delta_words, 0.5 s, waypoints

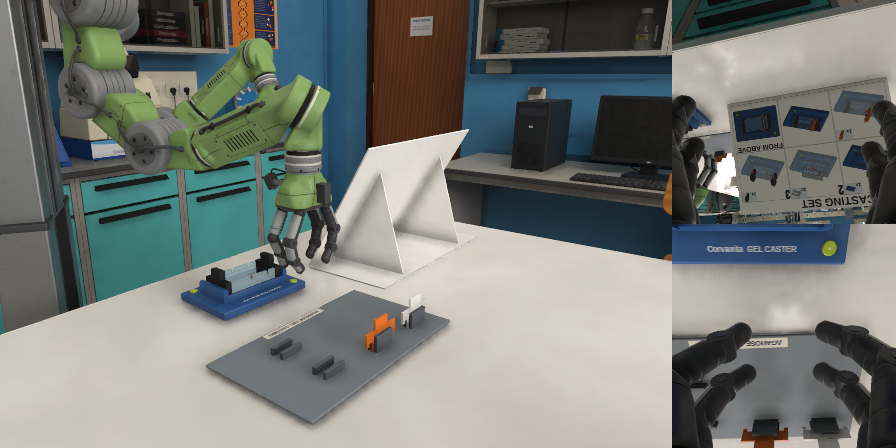R -53 301 842, 0 100 1, 64 0 77, 47, tips 19 -31 147, 18 31 146, -18 31 147, -18 -31 146. L -118 167 1349, 37 85 -38, 78 -7 62, 126, tips 18 74 147, 18 -74 147, -18 -74 147, -18 74 147. Base. Camera 1297, 0 28 96, 100 0 0

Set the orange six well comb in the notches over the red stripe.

R right 93 down 6 near 119 tipaway 0 open 1t500500500i500500500m500500500r500500500 L right 0 B500500500
